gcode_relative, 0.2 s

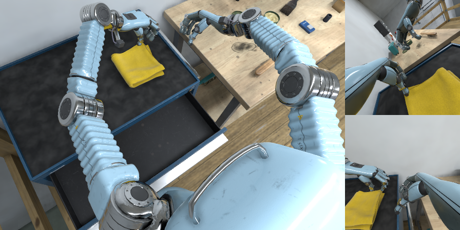R 678 141 1081, -42 49 -76, 85 50 -15, 51, tips 16 55 128, 25 122 127, 7 122 128, -11 123 123, -28 125 106. L 665 303 1032, 0 -1 -100, -76 65 0, 34, tips 16 -63 127, 25 -113 128, 7 -113 128, -11 -113 122, -28 -116 106. Camera 64 152 1709, 41 -1 -91, 17 -98 9

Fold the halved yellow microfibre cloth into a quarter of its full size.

T1 G91 G1 X-16.0 Y13.2 Z-5.3 A-4.5 B-5.4 C2.4 S44.3
T1 M100 (thumb) 0.0 -1.1 0.1
T1 M100 (index) 0.0 0.3 0.0
T1 M100 (middle) 0.0 1.4 0.0
T1 M100 (ring) 0.0 -4.0 0.0
T1 M100 (little) 0.0 -3.1 0.0
T2 G91 G1 X7.6 Y-4.4 Z-2.2 A-2.6 B-1.6 C-0.5 S26.8
T2 M100 (thumb) -0.1 0.6 0.5
T2 M100 (index) 0.0 1.6 0.0
T2 M100 (middle) 0.0 1.5 0.1
T2 M100 (ring) 0.0 0.9 0.0
T2 M100 (little) 0.0 1.0 0.0
